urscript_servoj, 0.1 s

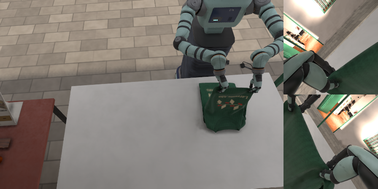R joints 73 36 -42 76 74 -85 51, 649 -104 283, 10 0 -99, 94 34 9, 0, tips 19 26 105, 18 41 105, 3 36 104. L joints 85 33 -60 72 72 -92 90, 656 74 284, 10 0 -99, -99 -10 -10, 3, tips 8 -24 104, 17 -38 104, 4 -41 106. Torso joints 295. Base. Camera 1244 -539 1284, -50 -3 -87, -1 100 -4
servoj([1.2762, 0.6227, -0.7348, 1.3342, 1.2967, -1.4883, 0.8828]) # right
rq_move(255) # right
set_thumb([0.019, 0.026, 0.105]) # right
set_index([0.018, 0.041, 0.105]) # right
set_middle([0.003, 0.036, 0.104]) # right
servoj([1.4826, 0.5676, -1.0529, 1.2585, 1.2651, -1.6054, 1.5716]) # left
rq_move(246) # left
set_thumb([0.008, -0.024, 0.104]) # left
set_index([0.017, -0.038, 0.104]) # left
set_middle([0.004, -0.041, 0.106]) # left
set_torso([0.295])
set_base([0.000, 0.000, 0.0000])

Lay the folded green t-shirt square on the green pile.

servoj([1.2472, 0.6396, -0.7397, 1.3955, 1.3014, -1.5086, 0.9235]) # right
set_thumb([0.016, 0.053, 0.094]) # right
set_index([0.015, 0.023, 0.096]) # right
set_middle([0.005, 0.030, 0.100]) # right
servoj([1.4579, 0.5884, -1.0572, 1.3250, 1.2756, -1.6353, 1.6171]) # left
rq_move(255) # left
set_thumb([0.015, -0.051, 0.094]) # left
set_index([0.016, -0.025, 0.097]) # left
set_middle([0.004, -0.030, 0.100]) # left
